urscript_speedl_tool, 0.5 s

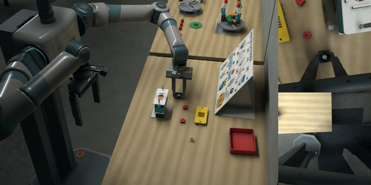R -236 970 1105, 0 100 0, -40 0 -92, 128. L 145 1307 1594, 0 100 0, -98 0 21, 39. Base. Camera 1333, -3 63 78, 100 5 0

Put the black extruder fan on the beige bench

speedl(in_tool([0.000, 0.000, 0.000, 0.00, 0.00, 0.00]), a=5) # right
rq_move(0) # right
speedl(in_tool([0.001, 0.000, 0.009, 0.00, 0.00, 0.00]), a=5) # left
rq_move(200) # left
set_base([0.000, 0.000, 0.000])
